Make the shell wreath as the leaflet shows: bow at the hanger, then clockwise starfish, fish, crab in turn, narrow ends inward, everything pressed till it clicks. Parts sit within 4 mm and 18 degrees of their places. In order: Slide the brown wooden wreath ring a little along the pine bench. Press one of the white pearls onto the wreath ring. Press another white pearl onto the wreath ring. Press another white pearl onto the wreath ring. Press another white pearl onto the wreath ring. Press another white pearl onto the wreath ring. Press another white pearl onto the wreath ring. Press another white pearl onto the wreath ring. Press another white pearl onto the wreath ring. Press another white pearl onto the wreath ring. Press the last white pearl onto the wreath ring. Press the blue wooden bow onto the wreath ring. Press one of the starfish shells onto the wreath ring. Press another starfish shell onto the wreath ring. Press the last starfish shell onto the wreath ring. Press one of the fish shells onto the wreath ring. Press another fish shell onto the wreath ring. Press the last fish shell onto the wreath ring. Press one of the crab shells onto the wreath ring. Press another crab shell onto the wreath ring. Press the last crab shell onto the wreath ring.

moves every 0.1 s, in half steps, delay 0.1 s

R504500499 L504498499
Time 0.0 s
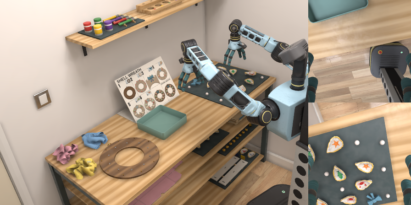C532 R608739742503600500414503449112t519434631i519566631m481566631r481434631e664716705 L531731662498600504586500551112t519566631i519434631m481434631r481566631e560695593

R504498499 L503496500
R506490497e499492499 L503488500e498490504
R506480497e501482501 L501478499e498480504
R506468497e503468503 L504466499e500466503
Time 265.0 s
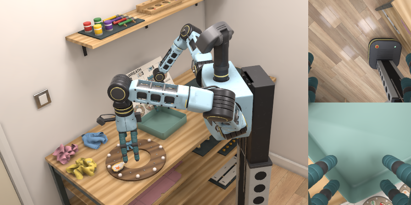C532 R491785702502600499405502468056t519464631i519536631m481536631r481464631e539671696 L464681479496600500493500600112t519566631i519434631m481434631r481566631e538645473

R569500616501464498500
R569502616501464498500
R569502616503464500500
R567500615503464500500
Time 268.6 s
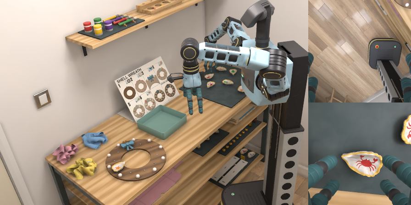C532 R583788821503600501440503420056t519464631i519536631m481536631r481464631e606689762 L524681540496600500493500600112t519566631i519434631m481434631r481566631e598645534

B461467500
B466471500
B472476500
B479482500
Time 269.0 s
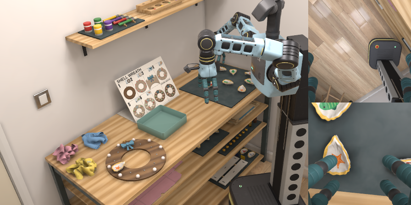C532 R598788837503600501440502420056t519464631i519536631m481536631r481464631e622689778 L540681556496600500493500600112t519566631i519434631m481434631r481566631e613645549

B486488500
B493494500
hold
hold
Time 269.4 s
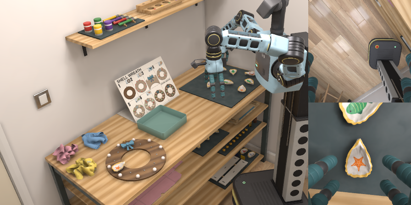C532 R605788843503600501440502420056t519464631i519536631m481536631r481464631e628689784 L546681562496600500493500600112t519566631i519434631m481434631r481566631e620645555

hold
hold
hold
hold
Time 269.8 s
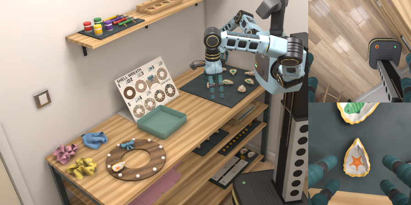C532 R604788843503600501440503420056t519464631i519536631m481536631r481464631e627689784 L545681562496600500493500600112t519566631i519434631m481434631r481566631e619645556

hold
hold
hold
hold
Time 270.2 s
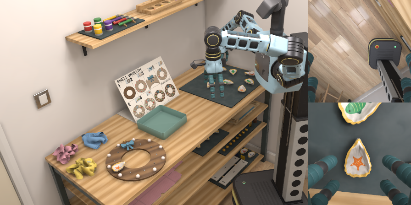C532 R604788843503600501440503420056t519464631i519536631m481536631r481464631e627689784 L545681562496600500493500600112t519566631i519434631m481434631r481566631e619645555

hold
R502518504t500497500i500503500m500503501r500497500
R499540507
R498560509500498500500
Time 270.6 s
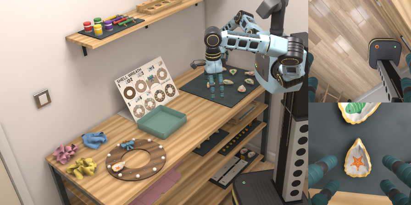C532 R604788843503600501440503420056t519464631i519536631m481536631r481464631e627690784 L546681562496600500493500600112t519566631i519434631m481434631r481566631e620645555

R498564509
R499554504
R500542503
R502526501
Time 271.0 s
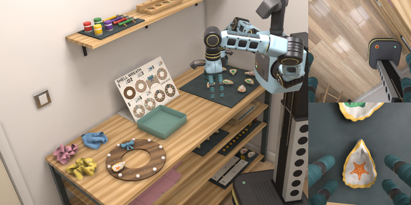C532 R603800845503600500441502419061t519462631i519539631m481539631r481462631e620702784 L545681562496600500493500600112t519566631i519434631m481434631r481566631e620645555

R503516500
R501508498
hold
hold
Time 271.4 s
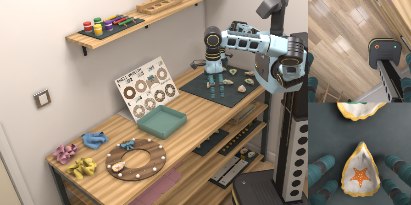C532 R603803845503600501441502419061t519462631i519539631m481539631r481462631e619704783 L546681562496600500493500600112t519566631i519434631m481434631r481566631e620645555

hold
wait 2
R502498497
R504498495
hold
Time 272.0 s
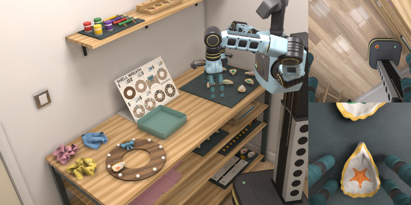C532 R603803845503600501441503419061t519462631i519539631m481539631r481462631e619704783 L545681562496600500493500600112t519566631i519434631m481434631r481566631e620645555

R502496497
R501496498
hold
hold
Rt500506500i500494500m500494500r500506500
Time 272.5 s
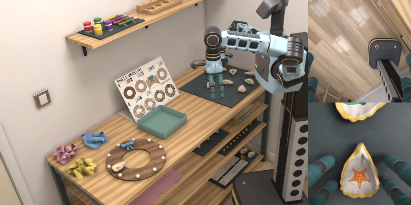C532 R603803845503600501441503420061t519462631i519539631m481539631r481462631e619704783 L545681562496600500493500600112t519566631i519434631m481434631r481566631e620645555

Rt500512500i500488500m500488500r500512500
Rt500512500i500488500r500512500
Rt500512500i500488500m500488500r500512500
Rt500511500i500488500m500500499r500500499
